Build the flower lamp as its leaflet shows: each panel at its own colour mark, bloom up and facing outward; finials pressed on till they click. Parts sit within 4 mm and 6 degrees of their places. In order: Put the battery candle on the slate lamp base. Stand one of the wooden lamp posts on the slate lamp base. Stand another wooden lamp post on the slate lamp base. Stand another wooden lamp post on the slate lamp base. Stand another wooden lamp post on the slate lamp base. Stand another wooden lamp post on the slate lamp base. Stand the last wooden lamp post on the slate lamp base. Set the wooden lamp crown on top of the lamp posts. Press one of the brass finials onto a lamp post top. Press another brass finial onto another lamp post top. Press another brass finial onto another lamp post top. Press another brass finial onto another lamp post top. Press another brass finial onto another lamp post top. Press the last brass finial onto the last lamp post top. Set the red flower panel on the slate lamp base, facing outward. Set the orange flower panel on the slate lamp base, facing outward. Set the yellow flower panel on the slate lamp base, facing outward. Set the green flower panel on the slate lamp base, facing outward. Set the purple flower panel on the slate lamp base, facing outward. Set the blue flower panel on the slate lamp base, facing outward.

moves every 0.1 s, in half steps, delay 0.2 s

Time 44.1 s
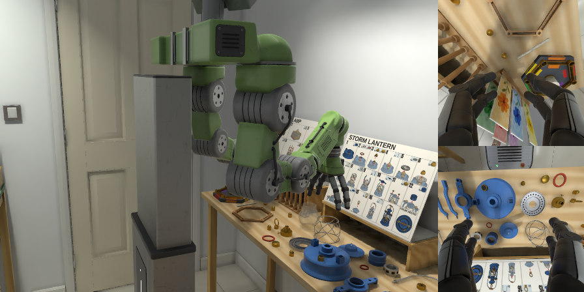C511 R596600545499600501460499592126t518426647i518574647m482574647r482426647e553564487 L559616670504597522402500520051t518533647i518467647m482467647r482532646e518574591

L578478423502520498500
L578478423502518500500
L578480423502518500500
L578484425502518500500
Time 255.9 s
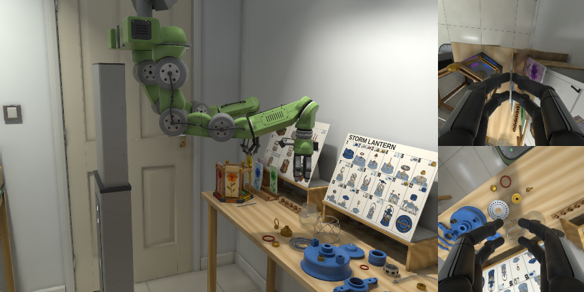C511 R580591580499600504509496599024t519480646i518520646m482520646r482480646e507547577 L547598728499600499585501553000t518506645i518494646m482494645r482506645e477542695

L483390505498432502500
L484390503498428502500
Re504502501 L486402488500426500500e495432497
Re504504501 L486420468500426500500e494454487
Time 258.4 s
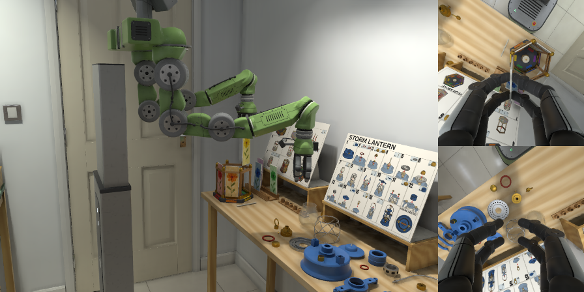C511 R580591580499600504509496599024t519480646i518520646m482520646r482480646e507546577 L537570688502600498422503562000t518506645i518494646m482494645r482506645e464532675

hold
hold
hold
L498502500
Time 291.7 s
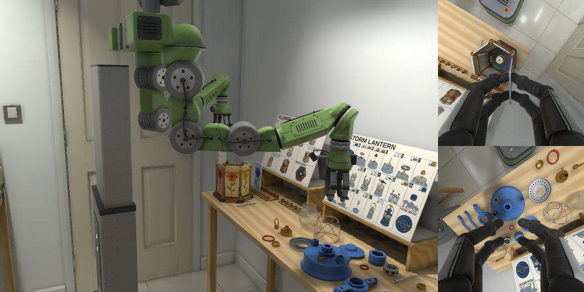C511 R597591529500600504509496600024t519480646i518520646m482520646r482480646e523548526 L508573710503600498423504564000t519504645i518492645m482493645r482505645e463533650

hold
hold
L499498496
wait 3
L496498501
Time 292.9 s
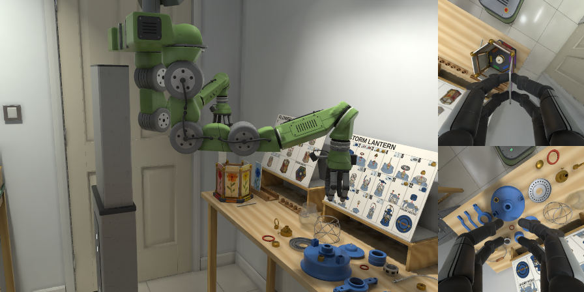C511 R597591529500600504509496600024t519480646i518520646m482520646r482480646e523548526 L508572710503600498423504564000t518504645i518492645m482493645r482505645e463533651

hold
L498502498
L498506500
L498508500
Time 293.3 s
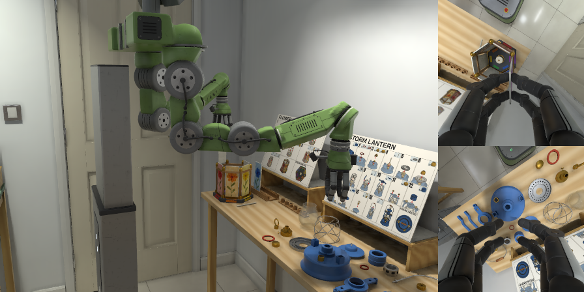C511 R597591529500600504509496600024t519480646i518520646m482520646r482480646e523548526 L508573710503600498423504564000t518504645i518492645m482493645r482505645e463534651

L498508500502500498500
L500510498
L499510496
L499510496
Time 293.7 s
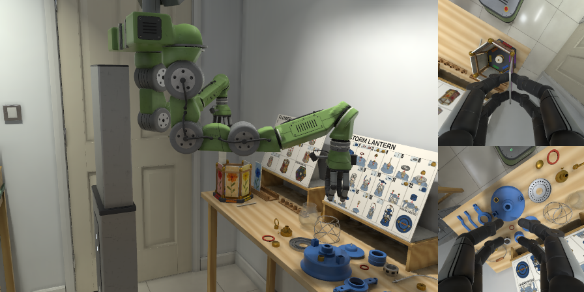C511 R597591529500600504509496600024t519480646i518520646m482520646r482480646e523548526 L508575710504600498423504564000t518504645i518492645m482493645r482505645e463536651

L498510498
hold
hold
hold
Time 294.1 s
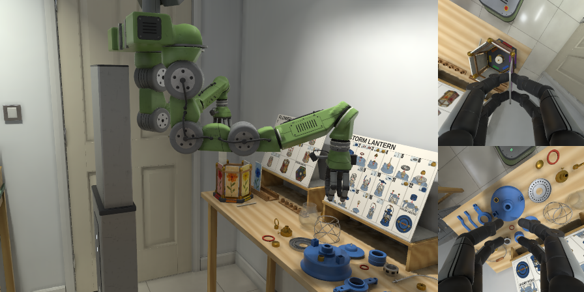C511 R597591529500600504509496600024t519480646i518520646m482520646r482480646e523548526 L508577710504600498423504564000t518504645i518492645m482493645r482505645e463537650

hold
L498518498500500502500
L500542498
L501564496503502504500
L501578494505502503500
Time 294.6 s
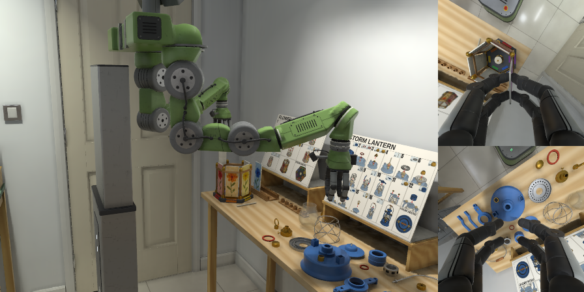C511 R597591529500600504509496600024t519480646i518520646m482520646r482480646e523548526 L508581710503600498423503564000t518504645i518492645m482493645r482505645e463540650

L499586494505500503500
L498582498505500503500
L498562498
L498542498502500502500
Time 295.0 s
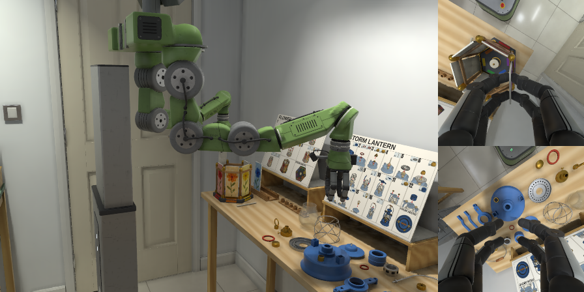C511 R597591529500600504509496600024t519480646i518520646m482520646r482480646e523548526 L508599709500600501424499565000t518504645i518492645m482493645r482505645e463551648

L498520498
hold
hold
hold
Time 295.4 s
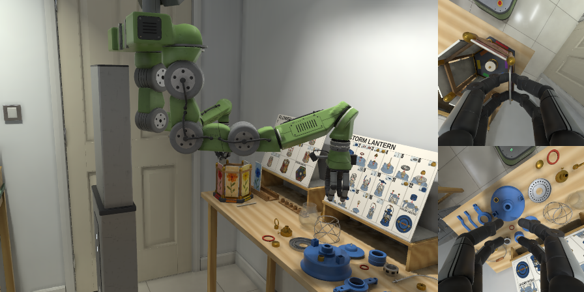C511 R597591529500600504509496600024t519480646i518520646m482520646r482480646e523548526 L508604709499600501424498565000t518504645i518492645m482493645r482505645e462554647

L498504500
L498510502
L498510502500500498500
L496504501497500496500t501472481i500543465
L494502501497500494500
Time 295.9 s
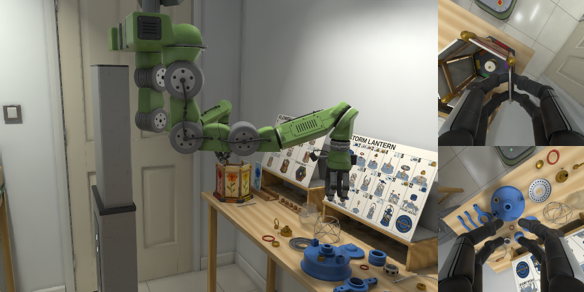C511 R597591529500600504509496600024t519480646i518520646m482520646r482480646e523548526 L508606710499600501424499565000t518504645i518492645m482493645r482505645e462555648

L496500501495500493500
L498502500
L498504500
L498508498
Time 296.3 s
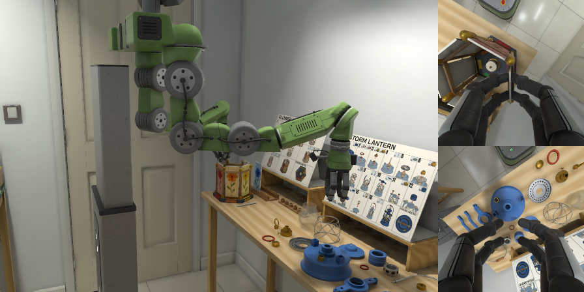C511 R597591529500600504509496600024t519480646i518520646m482520646r482480646e523548526 L508607710503600498424503565000t519504645i518492645m482493645r482505645e462555648

L498508498
L498510498
L498510498
L498508498
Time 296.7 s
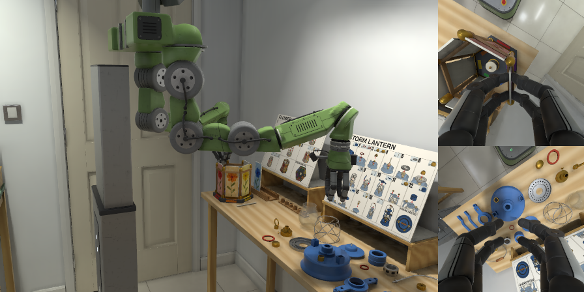C511 R597591529499600504509496600024t519480646i518520646m482520646r482480646e524548526 L508609710503600498424504565000t519504645i518492645m482493645r482505645e461556648

L498506498
hold
hold
hold
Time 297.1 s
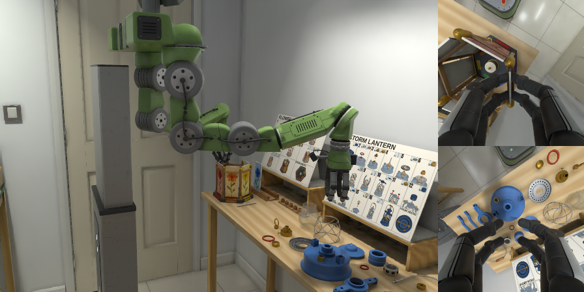C511 R597591529500600504509496600024t519480646i518520646m482520646r482480646e523548526 L508610710503600498424503565000t519504645i518492645m482494645r482505645e461556648

Lt500481489i500531480m500532479r500471482
Lt500495498i500508497m500509497r500492497
Lt500501500i500499500m500499500r500501500
Lt500501500i500499500
Lt500501499i500499499m500499499r500501499
Lt500502500i500499500m500499500r500502500
Lt500508500i500493500m500493500r500507500
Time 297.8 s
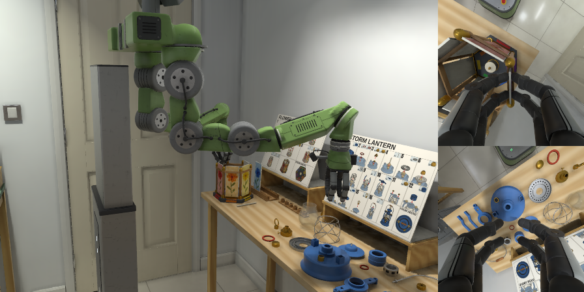C511 R597591529500600504509496600024t519480646i518520646m482520646r482480646e524548526 L508610710503600498424503565001t519507645i518490646m482491646r482508646e461556648

Lt500513501i500488501m500488501r500513501
Lt500510501i500491501m500491501r500510501
Li500496501
L498492500
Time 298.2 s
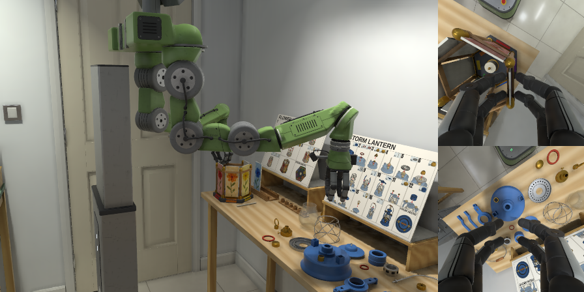C511 R597591529500600504509496600024t519480646i518520646m482520646r482480646e523548526 L508610710503600498424503565022t519518646i518480646m482482647r482518646e461556648

L500472502
L503458504500494500500
L511460502500480500500
L525472502500466500500
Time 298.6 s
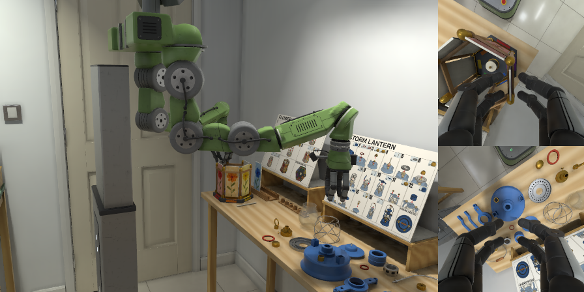C511 R597591529500600504509496600024t519480646i518520646m482520646r482480646e524548526 L508605711503600499423503563024t519520646i518480647m482481647r482520647e462554649

L547480502500454500500
L569486502500446498500
L588492503500446498500
L596496504500448498500
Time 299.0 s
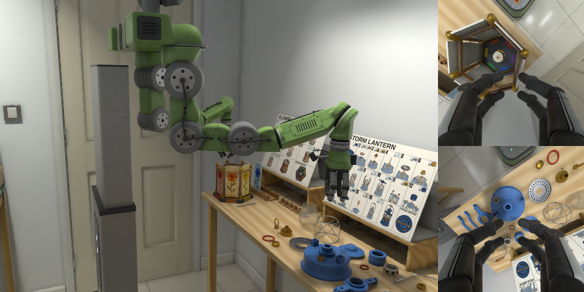C511 R597591529500600504509496600024t519480646i518520646m482520646r482480646e524548526 L517601711504600499407504536024t519520646i518480647m482481647r482520647e467548652

L600498503502448500500
L600496503502448500500
L596496504502448498500
L584498502502448498500
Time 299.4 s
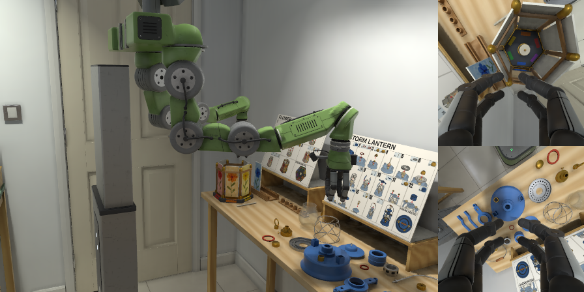C511 R597591529500600504509496600024t519480646i518520646m482520646r482480646e523548526 L539601711503600500400503498024t519520646i518480647m482481647r482520647e482540658

L559498500504452497500
L534500498504460497500
L516510499502476498500
L506516499
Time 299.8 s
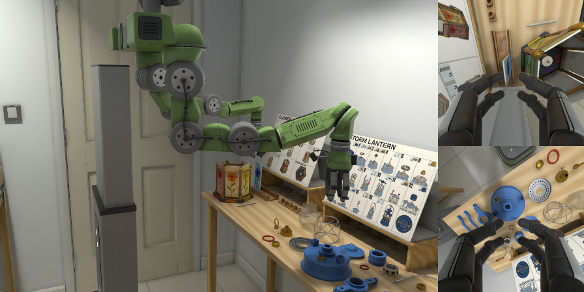C511 R597592529500600504509496600024t519480646i518520646m482520646r482480646e523548526 L552601711502600502407503464024t519520646i518480647m482480647r482520647e492533661

L500512498502498498500
Le502524500
L498500498
hold
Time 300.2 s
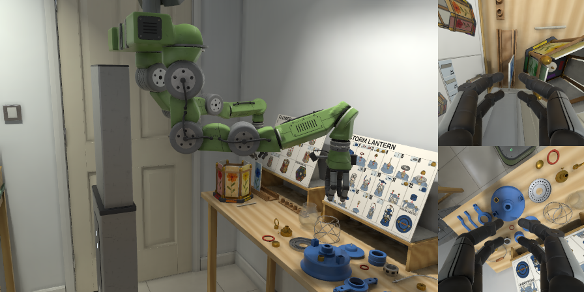C511 R597591529500600504509496600024t519480646i518520646m482520646r482480646e523548526 L553604711503600503408504460024t519520646i518480647m482480647r482520647e493535661

hold
L501518496
L503538495
L501542496
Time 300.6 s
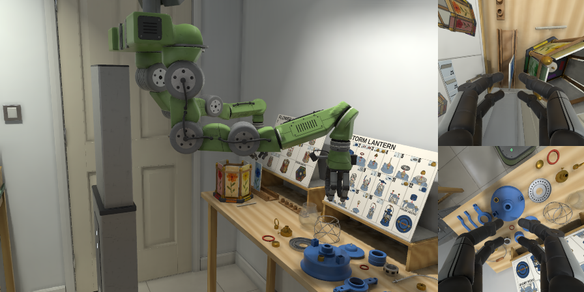C511 R597591529500600504509496600024t519480646i518520646m482520646r482480646e523548526 L554605711503600503408504460024t519520646i518480647m482480647r482520647e493536661

L500530498
L498516498
L498502498500500498500
hold
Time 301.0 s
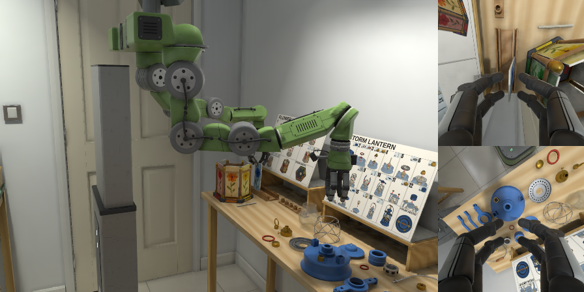C511 R597591529499600504509496600024t519480646i518520646m482520646r482480646e523548526 L554612710503600503408504461024t519520646i518480647m482480647r482520647e494538661

hold
hold
hold
Lt500495500i500505500m500505500r500495500
hold
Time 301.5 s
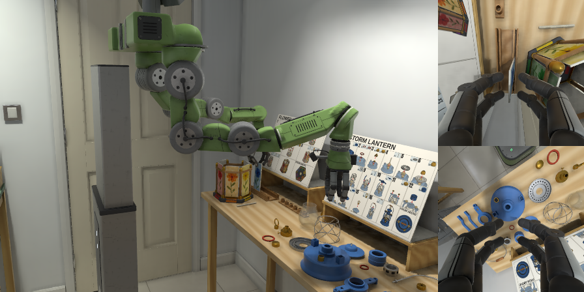C511 R597591529500600504509496600024t519480646i518520646m482520646r482480646e523548526 L554612710504600503408504461024t519520646i518480647m482480647r482520647e494538661

Lt500495500i500506500m500506500r500495500
Lt500495500i500506500m500506500r500495500
Lt500495500i500506500m500506500r500495500
Lt500495500i500506500m500506500r500495500
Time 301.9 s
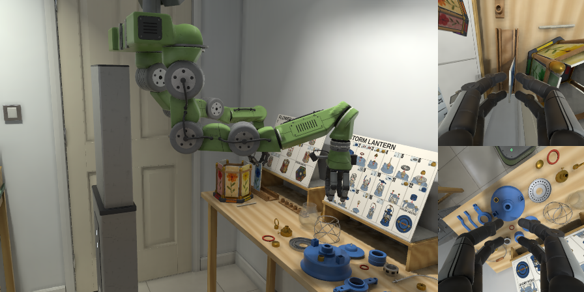C511 R597591529500600504509496600024t519480646i518520646m482520646r482480646e523548526 L554612710504600503408504461011t519513646i518486647m482487647r482514647e494538661

Lt500495500i500506500m500506500r500495500
Lt500495500i500506500m500506500r500495500
L496488499t499500500i500502500m500501500r500495500
L495470497t499493497i500511495m500511495r500490496
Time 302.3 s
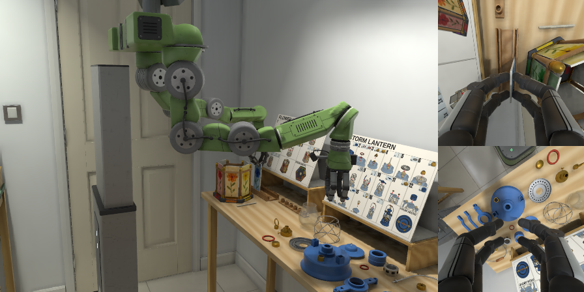C511 R597591529500600504509496600024t519480646i518520646m482520646r482480646e523548526 L554612710504600503408504461000t519508647i518492648m482492648r482509647e494538661

L496456501500506500500t500480489i500529482m500529482r500473483
L497448505500518500500t500469479i500542467m500543466r500460468
L498434514500536500500t500468477i500544463m500545462r500457465
L501416526500556502500r500458466
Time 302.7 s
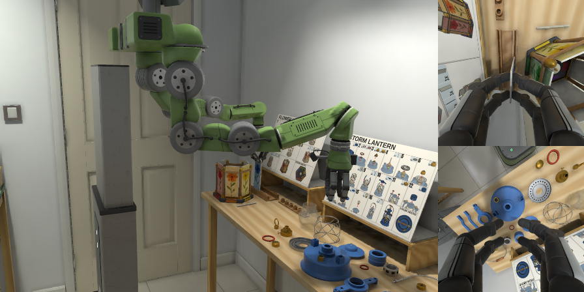C511 R597591529499600504509496600024t519480646i518520646m482520646r482480646e523548526 L554604711504600502406505466000t518506646i518494646m482494646r482506646e493535661

L502402534498572502500
L500396536498578500500
L496394533500580500500t500470479
L485398529500580500500
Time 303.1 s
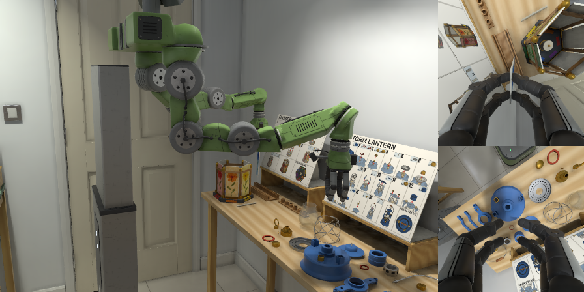C511 R597591529500600504509496600024t519480646i518520646m482520646r482480646e523548526 L555585719504600500401504514000t518505645i518494646m482494646r482506646e496523667

L470408524500582502500
L451424513500582502500
L433444502500580500500
L415462492500576500500
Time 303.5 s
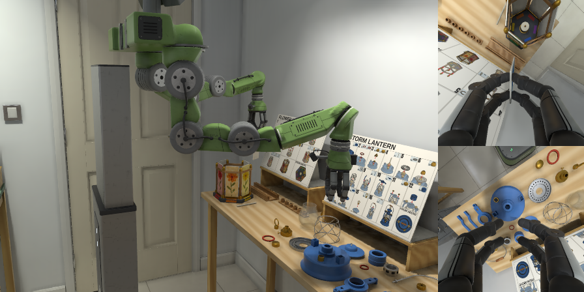C511 R597591529500600504509496600024t519480646i518520646m482520646r482480646e523548526 L551566725503600498426504567000t518505645i518494646m482494646r482506646e494513671

L406480484500574502500
L402494476500572502500
L418510474498570502500
L447524473498564502500
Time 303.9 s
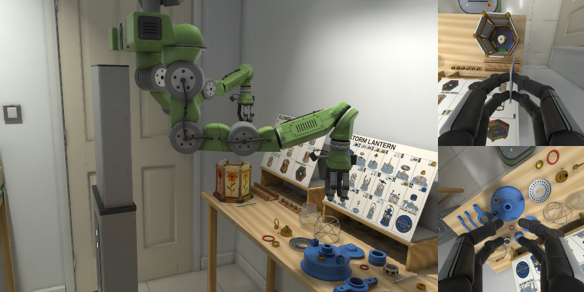C511 R597591529499600504509496600024t519480646i518520646m482520646r482480646e523548526 L534560723503600498473502596000t518505645i518494646m482494646r482506646e482519666

L474532476498552502500
L488538480498536502500
L495530485498520502500
hold
